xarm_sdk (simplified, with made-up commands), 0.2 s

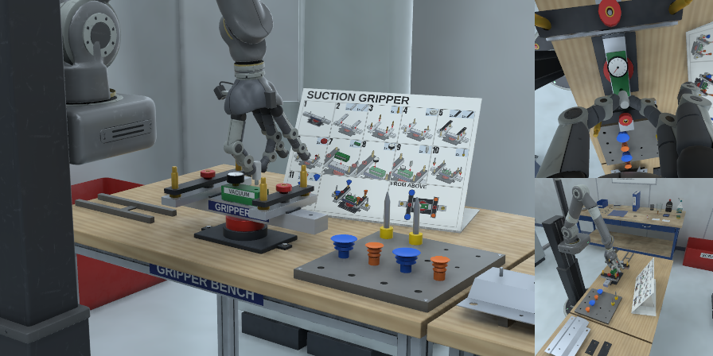R 478 -51 164, 8 -2 -100, 97 -21 8, 10, tips 0 -18 175, 30 101 174, 0 16 177, -30 106 171. Base. Camera -924 -1084 555, 79 57 -24, 58 -81 -1
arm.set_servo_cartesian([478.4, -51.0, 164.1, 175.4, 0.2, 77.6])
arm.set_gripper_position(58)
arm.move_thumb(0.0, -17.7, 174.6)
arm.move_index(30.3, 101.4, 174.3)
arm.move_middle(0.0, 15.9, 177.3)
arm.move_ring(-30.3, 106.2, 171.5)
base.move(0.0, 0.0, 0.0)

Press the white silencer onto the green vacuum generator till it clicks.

arm.set_servo_cartesian([476.3, -49.9, 160.1, 174.2, 0.9, 77.4])
arm.set_gripper_position(2)
arm.move_thumb(0.0, 10.3, 159.9)
arm.move_index(30.3, 108.3, 169.6)
arm.move_middle(0.0, -27.8, 150.3)
arm.move_ring(-30.3, 109.1, 169.5)
